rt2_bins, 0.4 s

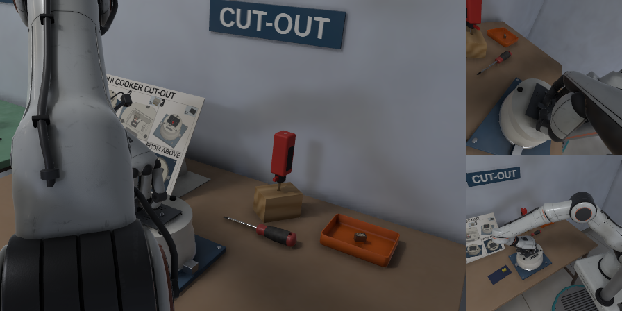R 371 447 113, 2 -7 -100, 19 -98 7, 0, tips 24 51 154, 26 81 156, 9 64 89, -15 61 80, -31 60 72. Base. Camera -40 -254 590, 64 66 -39, 73 -68 5

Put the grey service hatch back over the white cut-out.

0 130 129 125 128 128 128 254 128 128 128 128 128 128 128 128 128 128 128 128 128 128 128 128 128 128
